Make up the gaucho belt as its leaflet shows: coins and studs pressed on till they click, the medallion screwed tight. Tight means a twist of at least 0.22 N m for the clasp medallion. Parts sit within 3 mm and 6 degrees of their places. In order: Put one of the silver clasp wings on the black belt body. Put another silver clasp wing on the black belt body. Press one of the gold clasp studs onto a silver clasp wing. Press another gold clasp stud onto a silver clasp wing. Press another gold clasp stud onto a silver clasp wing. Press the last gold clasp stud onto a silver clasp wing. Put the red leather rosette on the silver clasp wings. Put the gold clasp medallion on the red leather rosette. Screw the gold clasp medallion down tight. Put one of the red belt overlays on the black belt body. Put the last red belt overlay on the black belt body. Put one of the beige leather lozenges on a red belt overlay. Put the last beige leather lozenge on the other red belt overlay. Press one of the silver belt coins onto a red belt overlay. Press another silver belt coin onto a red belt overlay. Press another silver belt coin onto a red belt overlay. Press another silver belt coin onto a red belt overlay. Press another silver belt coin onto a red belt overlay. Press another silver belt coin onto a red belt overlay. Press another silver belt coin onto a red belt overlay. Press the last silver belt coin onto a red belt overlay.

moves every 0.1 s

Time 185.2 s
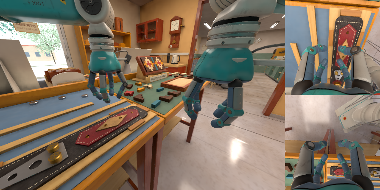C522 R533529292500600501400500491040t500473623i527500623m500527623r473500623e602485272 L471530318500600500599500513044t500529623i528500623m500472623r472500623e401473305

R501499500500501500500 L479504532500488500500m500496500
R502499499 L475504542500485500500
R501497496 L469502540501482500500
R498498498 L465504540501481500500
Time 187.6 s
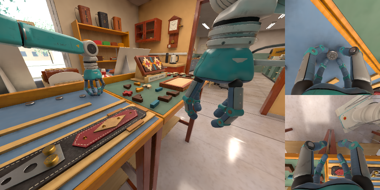C522 R533529292500600500400500491040t500473623i527500623m500527623r473500623e602484273 L435547368500600500567500574032t500524623i522500623m500479623r477500623e403483304

Lt500494500i494500500m500506500r505500500
Lt500495500i494500500m500506500r505500500
Lt500496500i494500500m500506500r505500500
Lt500497498i496500498m500505498r503500498
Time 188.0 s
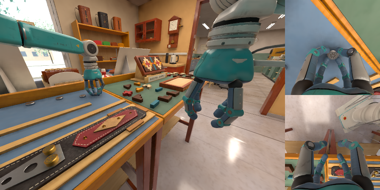C522 R533530292500600500400500491040t500473623i527500623m500527623r473500623e602485273 L435547368500600500567500574025t500520624i519500624m500481625r480500624e403483304

Li496500497r504500498
L500500499t500497498
L500493499501500500500i496500498
L500484500r503500499
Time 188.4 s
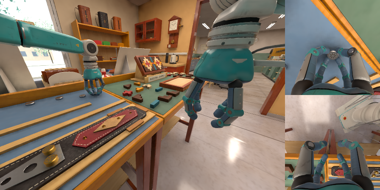C522 R533530292500600500400500491040t500473623i527500623m500527623r473500623e602485273 L435546368500600500567500574025t500520623i519500623m500482624r480500623e402482304

L500475500
L502471497500499500500
L508476491500496500500
L515484483500493500500
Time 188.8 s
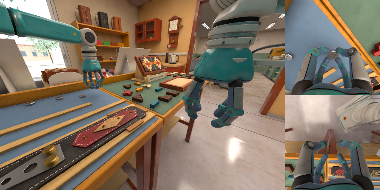C522 R533529292500600500400500491040t500473623i527500623m500527623r473500623e602484273 L436537367500600501565500576025t500520623i519500623m500482624r480500623e401477303

L524492475500490500500
L530496469500486500500
L534498464499484500500
L535498461499484500500
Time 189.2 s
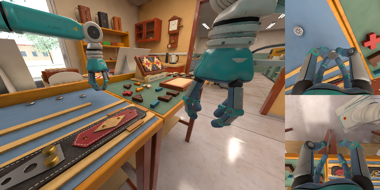C522 R533529292500600500400500491040t500473623i527500623m500527623r473500623e602484273 L450535353499600500547500588025t500520623i519500623m500482624r480500623e398476302

L538499460500483500500
L539499461500483500500
L540499462500483500500
L539500462499483500500e517499506
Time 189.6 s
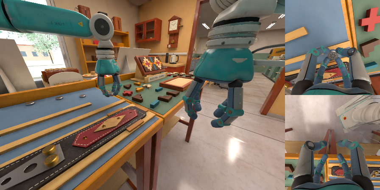C522 R533530292500600500400500491040t500473623i527500623m500527623r473500623e602484273 L467535336499600501524500597025t500520623i519500623m500482624r480500623e402476304

L539500462499483499500
L539499462500483499500
L535500465500485500500
L528501470500487500500
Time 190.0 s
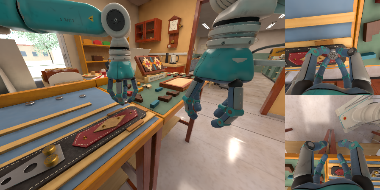C522 R533529292500600500400500491040t500473623i527500623m500527623r473500623e602484273 L483536321499600500501500600025t500520623i519500623m500482624r480500623e411477307

L519506479500491500500
L511510488500495500500
L505509494
L502505498
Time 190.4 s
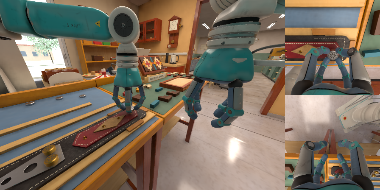C522 R533529292500600500400500491040t500473623i527500623m500527623r473500623e602484273 L487539317499600500494500600025t500520623i519500623m500482624r480500623e416479307

L501503500
L500502500
hold
Li497501499r504501498
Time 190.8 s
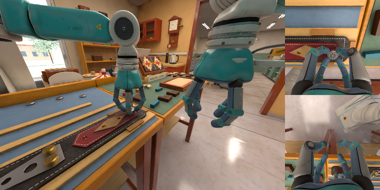C522 R533529292500600500400500491040t500473623i527500623m500527623r473500623e602484273 L488541317499600500494500600025t500520623i519500623m500482624r480500623e416480307

hold
hold
L500499499
hold
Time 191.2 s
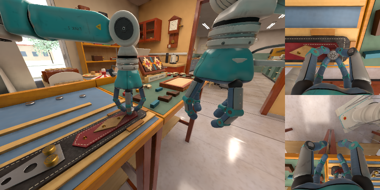C522 R533529292500600500400500491040t500473623i527500623m500527623r473500623e602484273 L488541317499600500494500600025t500520623i519500623m500482624r481500623e416480307

L500501499
L500502499
L500503499
L500503499
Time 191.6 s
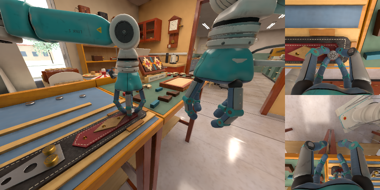C522 R533530292500600500400500491040t500473623i527500623m500527623r473500623e602485273 L488543317499600500494500600025t500520623i519500623m500482623r481500623e417481307

hold
hold
L499492499t500498499m500503498r502501499
L499484499t500499500i499500500m500501500r501500500
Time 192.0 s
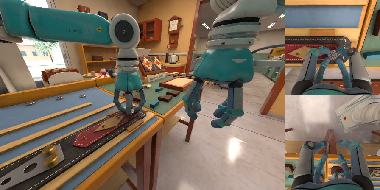C522 R533530292500600500400500491040t500473623i527500623m500527623r473500623e602484273 L487541317499600500494500600023t500519623i518500623m500483623r481500622e416481307

L498478500t500501500i501500500m500499500r499500500
L494479502t500508501i509500501m500489501r491500501
L485486509t500512500i514500500m500485500r487500500
L476494515i512500500r489500500
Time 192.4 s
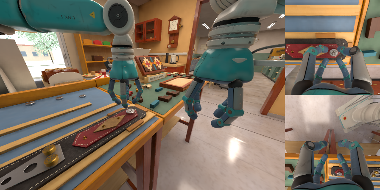C522 R533530292500600500400500491040t500473623i527500623m500527623r473500623e602484273 L483535320499600500494500600040t500528623i526500623m500474623r474500623e413477307

L466499522m500492500r493500500
L459499526
L455498529
L454497530
